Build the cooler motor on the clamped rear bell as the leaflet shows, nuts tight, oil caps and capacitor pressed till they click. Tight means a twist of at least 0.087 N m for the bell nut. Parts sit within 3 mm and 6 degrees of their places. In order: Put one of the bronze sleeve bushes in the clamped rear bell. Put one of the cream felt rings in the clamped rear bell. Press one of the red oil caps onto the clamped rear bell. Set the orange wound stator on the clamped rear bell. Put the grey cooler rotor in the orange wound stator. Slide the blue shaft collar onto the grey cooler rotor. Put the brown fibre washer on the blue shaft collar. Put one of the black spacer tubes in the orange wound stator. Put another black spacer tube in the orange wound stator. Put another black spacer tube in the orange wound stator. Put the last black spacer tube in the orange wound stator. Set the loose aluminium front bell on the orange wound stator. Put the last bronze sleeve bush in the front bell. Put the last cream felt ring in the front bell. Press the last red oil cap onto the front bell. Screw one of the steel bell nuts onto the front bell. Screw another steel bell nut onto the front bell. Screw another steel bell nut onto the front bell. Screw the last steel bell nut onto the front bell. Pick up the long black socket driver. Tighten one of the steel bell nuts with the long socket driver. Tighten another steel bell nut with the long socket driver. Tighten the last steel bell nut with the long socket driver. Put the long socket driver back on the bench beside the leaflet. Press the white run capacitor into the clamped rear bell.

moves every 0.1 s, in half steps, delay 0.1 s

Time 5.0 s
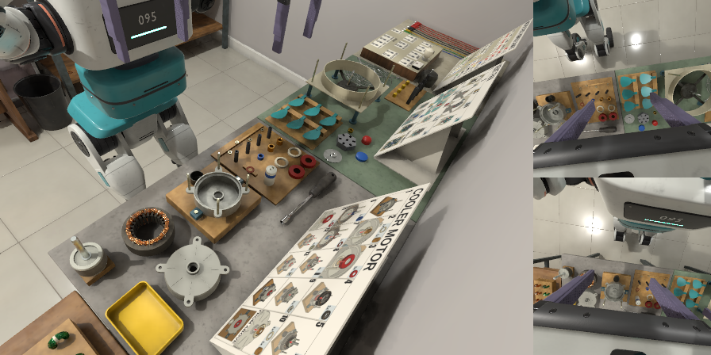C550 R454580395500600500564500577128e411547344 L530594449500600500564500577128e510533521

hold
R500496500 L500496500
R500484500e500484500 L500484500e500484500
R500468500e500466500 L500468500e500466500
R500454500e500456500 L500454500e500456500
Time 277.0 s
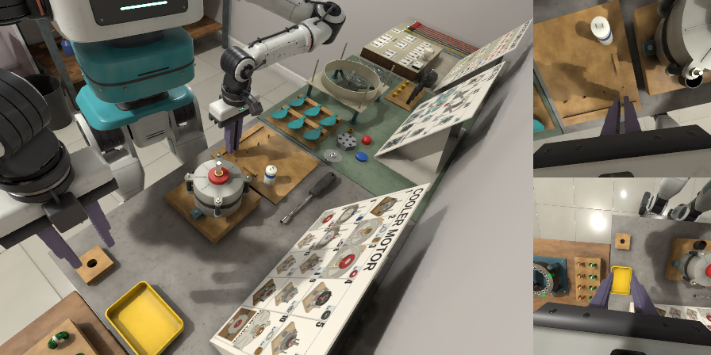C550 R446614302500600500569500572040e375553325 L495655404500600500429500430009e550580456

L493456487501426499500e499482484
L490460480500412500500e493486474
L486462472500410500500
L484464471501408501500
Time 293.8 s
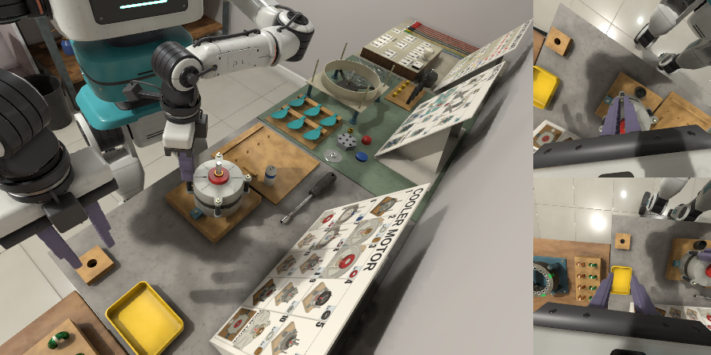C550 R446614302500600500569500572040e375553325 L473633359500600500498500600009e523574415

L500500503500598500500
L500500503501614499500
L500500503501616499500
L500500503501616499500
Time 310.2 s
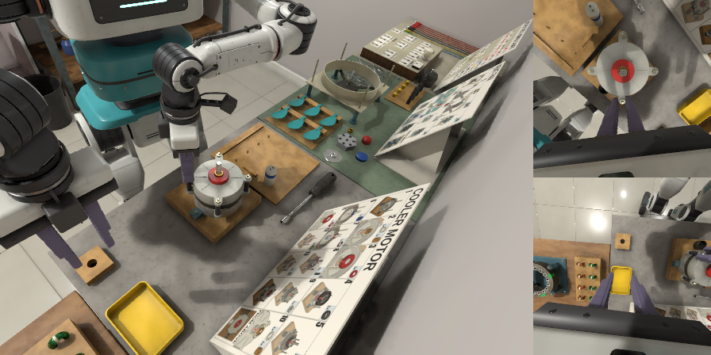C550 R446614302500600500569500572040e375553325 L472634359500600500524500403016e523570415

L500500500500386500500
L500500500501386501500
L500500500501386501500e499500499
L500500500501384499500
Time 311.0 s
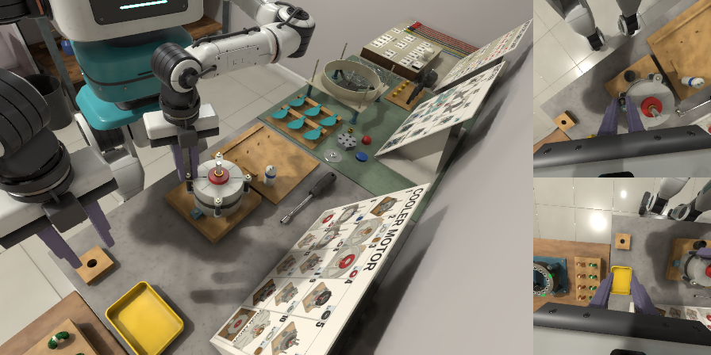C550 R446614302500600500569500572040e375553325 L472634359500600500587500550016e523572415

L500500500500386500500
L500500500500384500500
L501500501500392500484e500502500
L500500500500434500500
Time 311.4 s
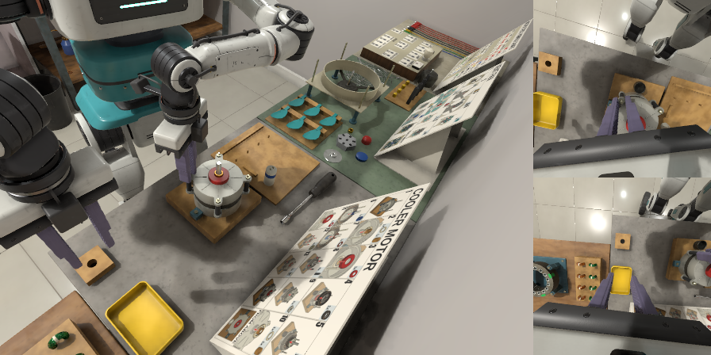C550 R446614302500600500569500572040e375553325 L473634359500600500518500598016e522573415

L500500500500478500500
hold
hold
hold
L499500501500546500500
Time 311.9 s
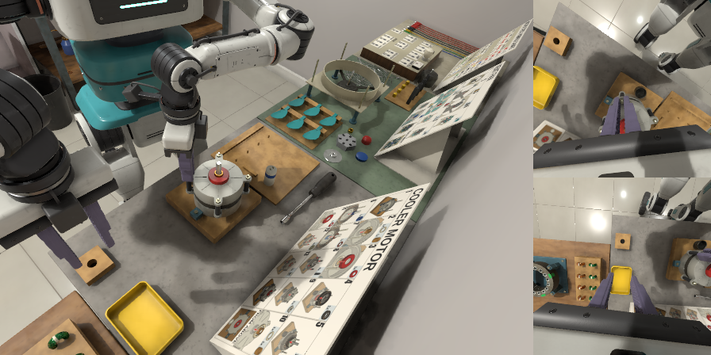C550 R446614302500600500569500572040e375553325 L473634359501600500498500600009e523573415

L499500501500592500500
L499500501501608501500
L500500503501610501500
L500500503500610500500e503486500
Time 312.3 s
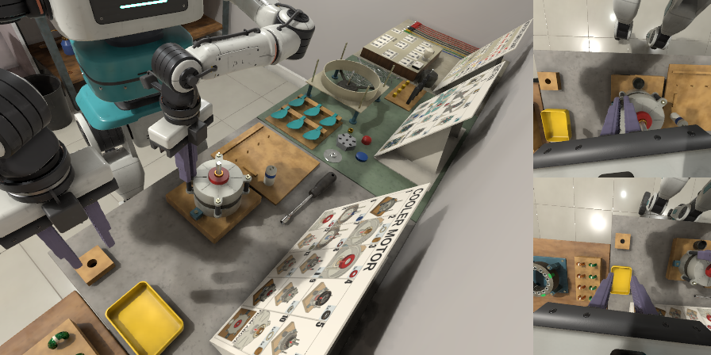C550 R446614302500600500569500572040e375553325 L473634359500600500558500581009e523573415

L500500503500610500500
L500500503501610499500
L500500503501610499500
L500500503501610499500
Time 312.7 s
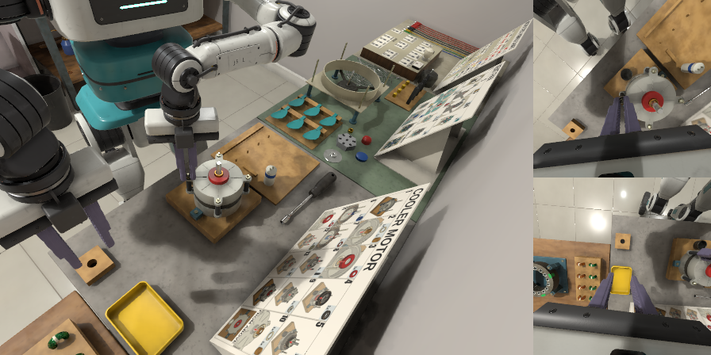C550 R446614302500600500569500572040e375553325 L472634359500600499599500513009e523571415

L500500503500608500500
L500500503500608500500e500492500
L500500503501610499500
L500500503501610499500
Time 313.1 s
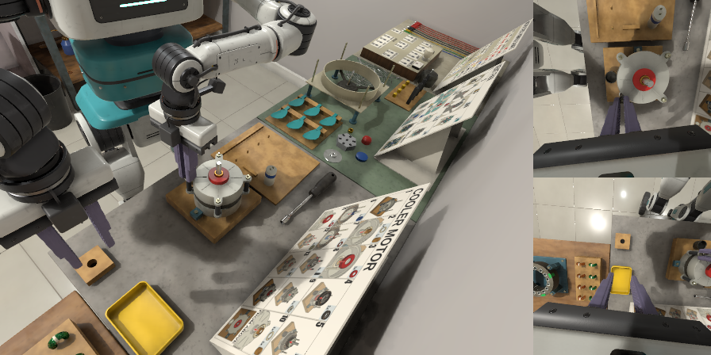C550 R446614302500600500569500572040e375552325 L472634359500600499583500445009e523570415

L500500503500610500500
L500500503500610500500
L500500503500610500500e503490500
L500500503501610499500
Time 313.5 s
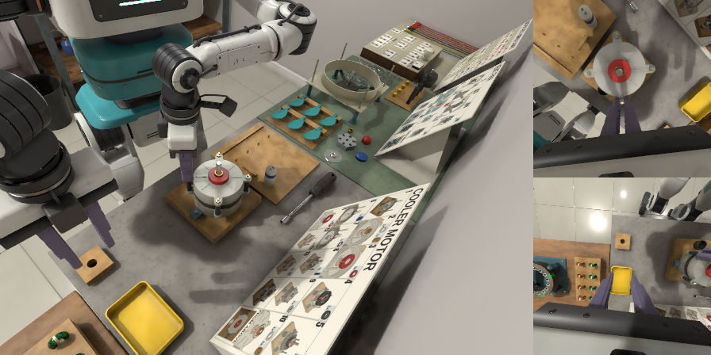C550 R446614302500600500569500572040e375552325 L472634359500600500506500400009e523570415

L501500501501608499500
L501500501500608500500
L501500501500608500500e501494501
L501500501500608500500
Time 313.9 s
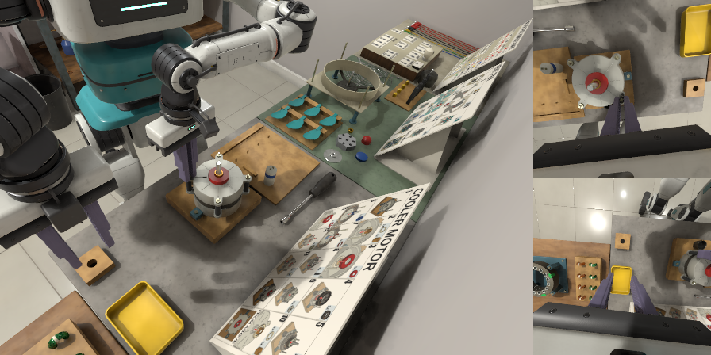C550 R446614302500600500569500572040e375554325 L472634359500600500431500428009e523569415

L501500501500608500500
L501500501500608500500
L501500501500602500500
L500500500500562500500
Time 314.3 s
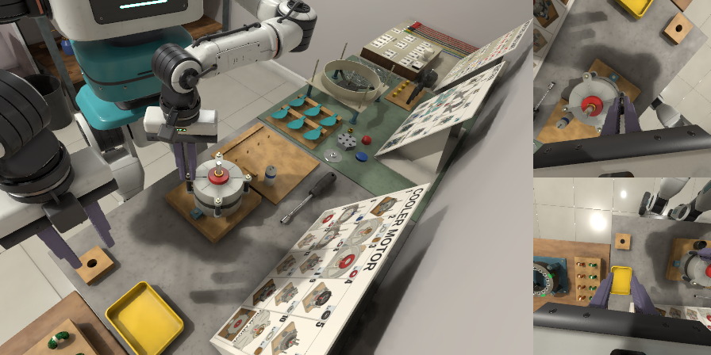C550 R446614302500600500569500572040e375553325 L472634359500600500400500501009e523568415

L500500500500522500500
hold
hold
L499500501500498500514
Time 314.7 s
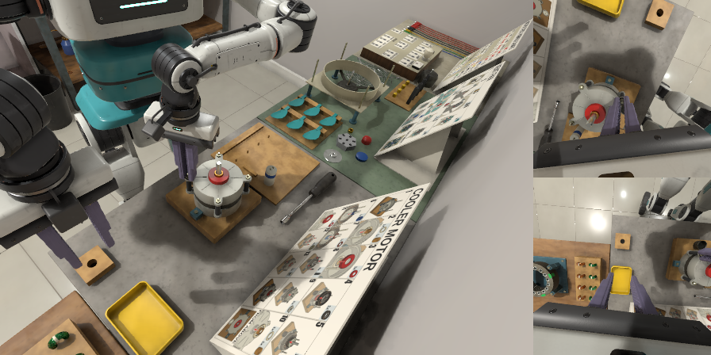C550 R446614302500600500569500572040e375553325 L472634359500600500402500520009e523569415

L499500501500498500509e499494499
Le499494499
hold
hold
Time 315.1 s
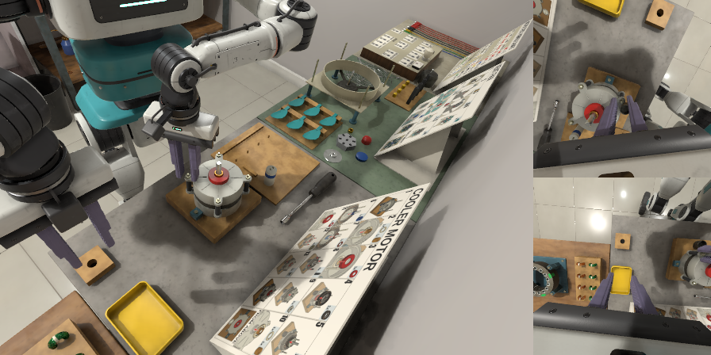C550 R446614302500600500569500572040e375553325 L472634359500600500402500519023e523568415

hold
L501496499500500500532
L501480499
L500460500500496500500
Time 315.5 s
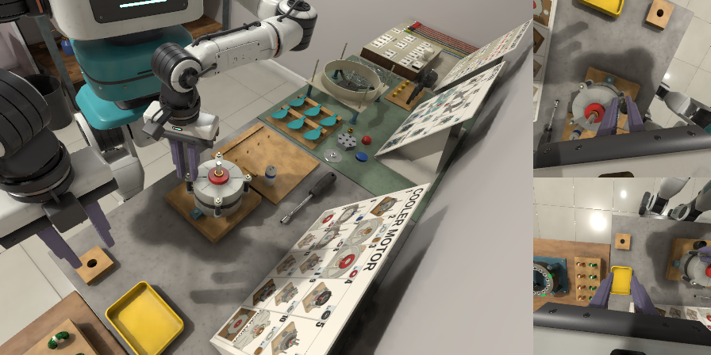C550 R446614302500600500569500572040e375553325 L472634359500600500402500519018e523568415

L500434500500478500500
L501418501500456500500
L511424503500438500500e503452506
L521442505497428500500
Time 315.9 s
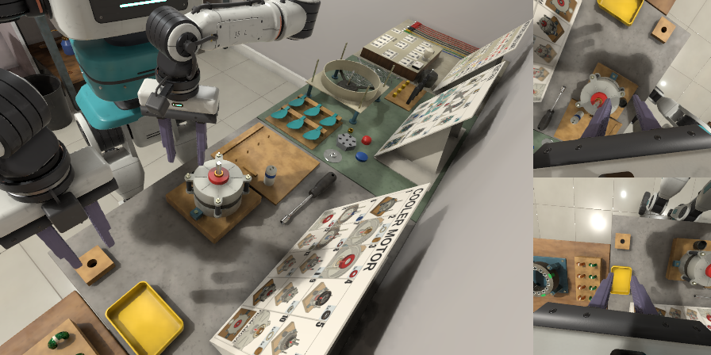C550 R446614302500600500569500572040e375553325 L473619359500600500400500496050e523561415

L534464507496424498500
L541482509494424497500
L545492510494424497500
L546494512496424496500
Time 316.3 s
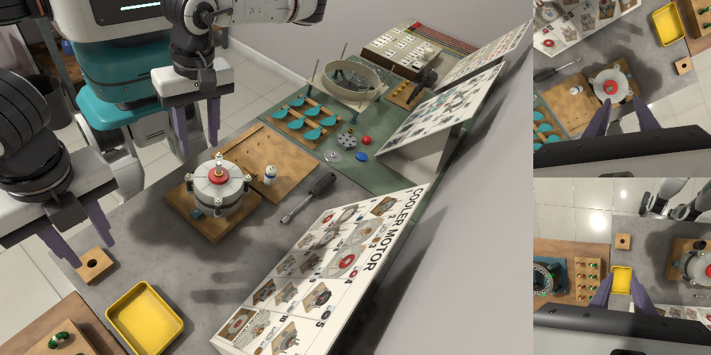C550 R446614302500600500569500572040e375553325 L480612361502600496418500442050e527555419

L546496512497424494500
L546496512496424493500e514486515
L548494513496424493500e513480518
L546494515499424493500
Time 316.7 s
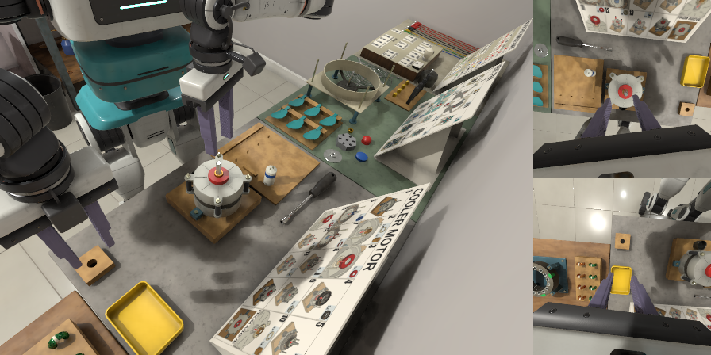C550 R446614302500600500569500572040e375553325 L491610364509600496464500407050e532554423

L546494515502424493500
L545494513502424493500e505488509
L543494515500424492500e502468511
L545494516502424493500e501470510
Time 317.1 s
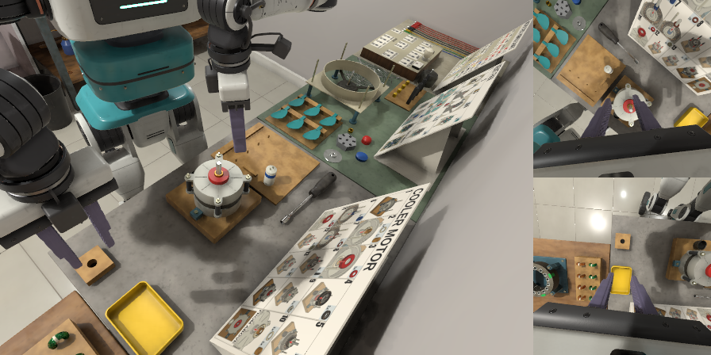C550 R446614302500600500569500572040e375553325 L501609367514599503521500402050e533551426

L545494516503424494500e502484509
L543494517505424493500e498478507
L540492517506426495500e497472508
L540494517506426495500e500484506
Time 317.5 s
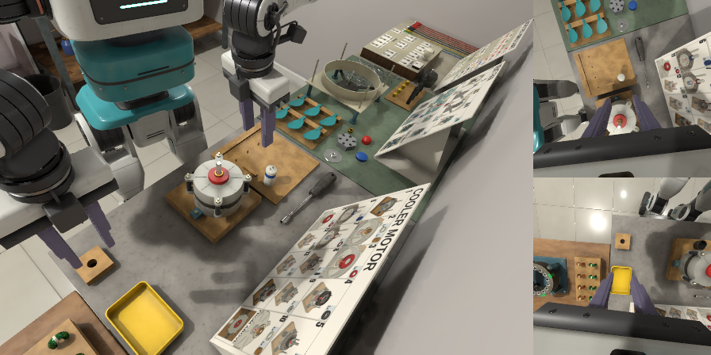C550 R446614302500600500569500572040e375553325 L509608370515598513566500425050e534545428

L542498516507424496500e503498503
L542502516507424496500e506506503
L543510517510426496500e507512505
L544518519513426499500e508518503
